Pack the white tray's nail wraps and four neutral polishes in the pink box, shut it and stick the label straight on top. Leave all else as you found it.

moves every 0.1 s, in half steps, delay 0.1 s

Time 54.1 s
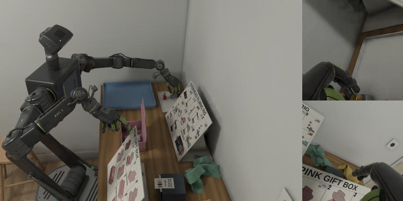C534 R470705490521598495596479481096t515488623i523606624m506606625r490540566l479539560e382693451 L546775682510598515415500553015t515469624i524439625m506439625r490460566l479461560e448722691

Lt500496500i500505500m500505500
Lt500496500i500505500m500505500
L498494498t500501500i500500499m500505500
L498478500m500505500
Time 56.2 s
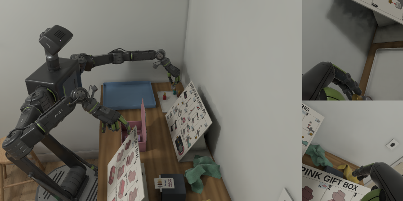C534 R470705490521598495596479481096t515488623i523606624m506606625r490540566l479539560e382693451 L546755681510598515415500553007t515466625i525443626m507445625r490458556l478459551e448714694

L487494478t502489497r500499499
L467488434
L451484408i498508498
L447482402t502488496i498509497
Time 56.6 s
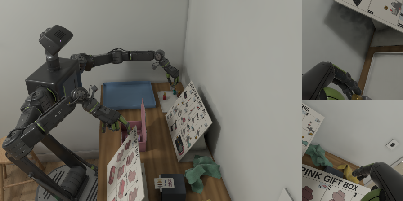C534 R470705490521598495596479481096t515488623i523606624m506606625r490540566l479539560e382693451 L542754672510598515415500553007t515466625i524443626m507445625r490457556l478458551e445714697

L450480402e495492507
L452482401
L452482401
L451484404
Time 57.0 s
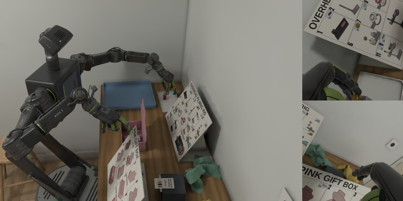C534 R470705490521598495596479481096t515488623i523606624m506606625r490540566l479539560e382693451 L531750650510598515415500553007t515466624i525444626m507445625r490457556l478458551e445714697

L449484408
L448484410500502502500
L443482419500508502500
L436476428498514500500
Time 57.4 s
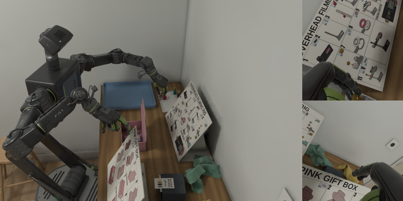C534 R470705489521598495596479481096t515488623i523606624m506606625r490540566l479539560e382693451 L520747630510598515416500554007t515466624i525444626m507445625r490457556l478458551e449715693

L423474440498522500500
L411478451500530500500e493488509
L402478461500534500500t504488497e486484516
L396478465500538502500
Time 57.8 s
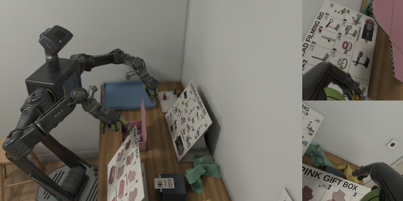C534 R470705489521598495596479481096t515488623i523606624m506606625r490540566l479539560e382693451 L503742616513598513427500569007t515466624i525444626m507445625r490457556l478458551e448713695

L402484463500536502500
L418494457500528502500
L434508444500520502500
L451524432500514502500
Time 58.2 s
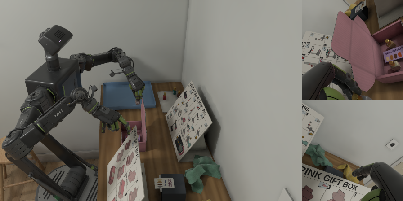C534 R470705489521598495596479481096t515488623i523606624m506606625r490540566l479539560e382693451 L483740607515598510445500584007t516466625i525443626m507445625r490457556l478458551e449713693

L463536420498508502500
L468544409
L471548407
L474550411i497510496m499502499
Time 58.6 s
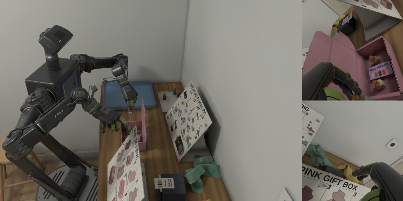C534 R470705489521598495596479480096t515488623i523606624m506606625r490540566l479539560e382693451 L475749588514599509450499586006t516466625i525443626m507445625r490457556l478458551e460722676

L479556434e521538435
L486566468e499536474
L493556493
L498526502
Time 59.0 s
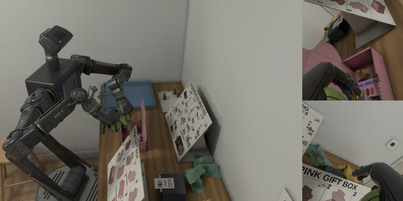C534 R470705489521598495596479480096t515488623i523606624m506606625r490540566l479539560e382693451 L472763576514599509450499586006t516466625i524443626m506445625r490457556l478458551e462730668

hold
L498498502500502498500
hold
L498498502500500500500t502488496m500501500
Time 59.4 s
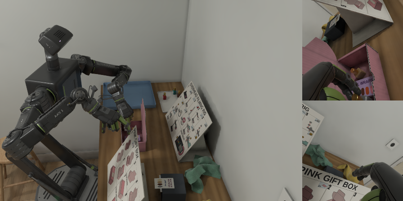C534 R470705489521598495596479481096t515488623i523606624m506606625r490540566l479539560e382693451 L472765576515598509450500587006t516466625i524443626m506445625r490457556l478458551e461730668

hold
hold
L501498504
L501498506
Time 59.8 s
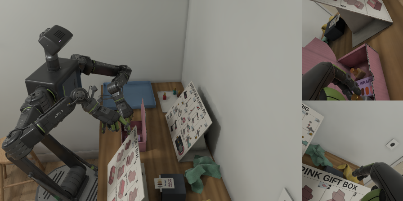C534 R470705489521598495596479480096t515488623i523606624m506606625r490540566l479539560e382693451 L472765576515598509450500587006t515466625i524443626m506445625r490457556l478458551e461730668

hold
L498498502
hold
L498504502
L501536504
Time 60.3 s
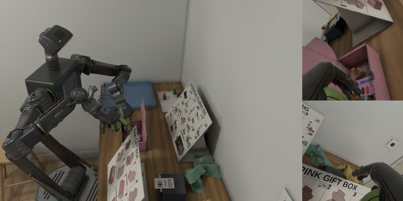C534 R470705489521598495596479480096t515488623i523606624m506606625r490540566l479539560e382693451 L472765576515598509450500587006t515466625i524443626m506445625r490457556l478458551e461731669

L503566506
L501552506
L499522504
L498508502
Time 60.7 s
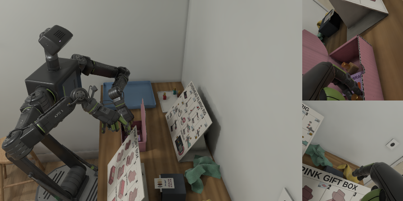C534 R470705489521598495596479481096t515488623i523606624m506606625r490540566l479539560e382693451 L473775577515598509450500587006t514466624i524444626m506445625r490457556l478458551e458735670

L496506503t503492498i498507498
Lt501497500i500502500m500501500
Lt501501500i500499500m500499500
Lt501503500i500497500m500497500
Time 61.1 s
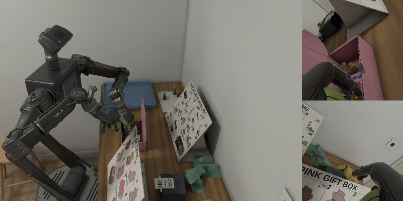C534 R470705489521598495596479480096t515488623i523606624m506606625r490540566l479539560e382693451 L473775577516598509450500587007t514466625i524444626m506444625r490457556l478458551e458735670

Lt501505500i500495500m500495500
Lt501508500i500489500m500489500r500502504l500502504
Lt500505500i500492500r500501503l500501503
Lt500501500i500496500m501495500r500502506l501502506
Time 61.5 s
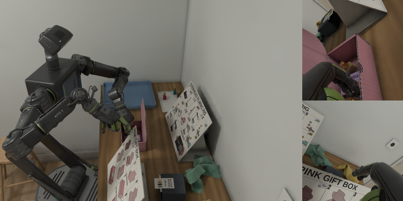C534 R470705489521598495596479481096t515488623i523606624m506606625r490540566l479539560e382693451 L472776577515598509450500587022t515473625i524435626m506436625r490459558l478460553e458736670

Lr500501504
Ll500500503
L500494502r500500502l500500502
L500480502r500500502l500500502
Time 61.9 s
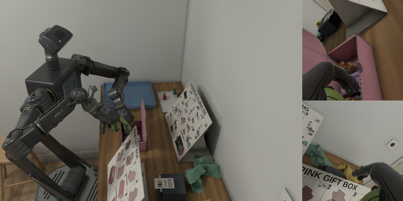C534 R470705489521598495596479481096t515488623i523606624m506606625r490540566l479539560e382693451 L472776577515598509450500587024t515473625i524434626m507433625r490460562l478461557e458735670

L498458502r500500502
L496430503r500500502
L497410506r500500502e525452493
L505410524500498500500e518446512
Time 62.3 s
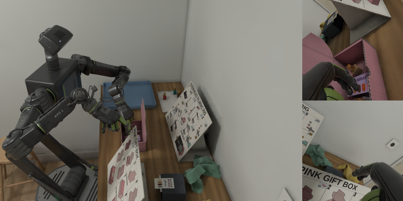C534 R470705489521598495596479480096t515488623i523606624m506606625r490540566l479539560e382693451 L472764577515598509450500587024t515473625i524434626m507433625r490460565l478461559e462729669

L514418545500496500500
L521430566498494502500
L525440579498492502500
L528444585498490500500
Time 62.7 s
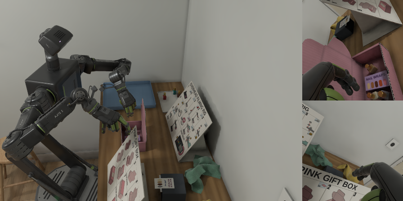C534 R470705489521598495596479480096t515488623i523606624m506606625r490540566l479539560e382693451 L476747588514599508447500585024t515473625i524434626m507433625r490460566l478461559e458719681

L531448581498488500500
L542462571498480502500
L555478561496470503500
L566498556494460503500
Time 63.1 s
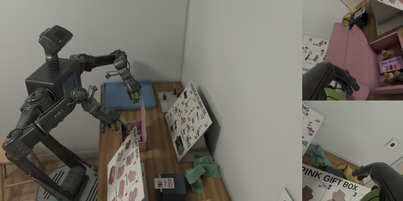C534 R470705489521598495596479480096t515488623i523606624m506606625r490540566l479539560e382693451 L484738605512599508436502577024t515473625i524434626m507433625r490460566l478461559e450713692

L573514551494452503500
L581526546494444503500
L584534543494440503500e509510489
L587536545494444503500
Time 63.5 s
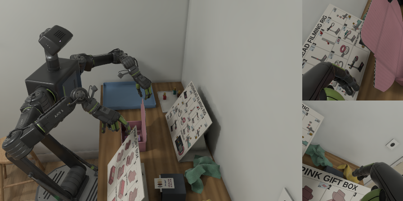C534 R470705489521598495596479481096t515488623i523606624m506606625r490540566l479539560e382693451 L501742616506600507412502547024t515473625i524434626m507433625r490460566l478461559e450715693

L588530551494450501500t500501500i500499500
L581528560494458501500
L573526565496468501500m500499500
L562526572498478500500t500501500
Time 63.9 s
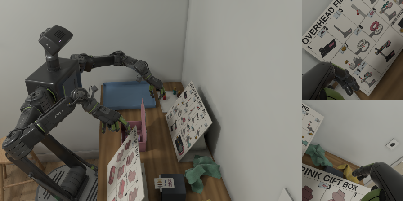C534 R470705489521598495596479481096t515488623i523606624m506606625r490540566l479539560e382693451 L520749628502600504401501513025t515473625i524433626m507433625r490460566l478461559e451717691

L553522578498486498500t500502500i500499500m500498500
L549516582498488498500
L551514582500490500500i500498500m500498500
L554514584500490500500e500494502
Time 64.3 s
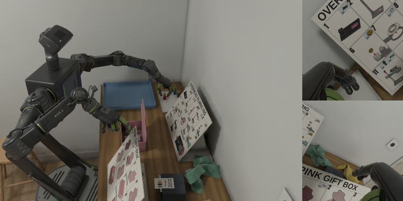C534 R470705490521598495596479481096t515488623i523606624m506606625r490540566l479539560e382693451 L532754645501600502400501502029t515475625i524432626m507431625r490460566l478461559e448717693

L555518581498492498500t500502500i500498500e504494499
L554518588500492498500m500499500
L552516590500490500500i500498500m500498500
L552514586498490500500
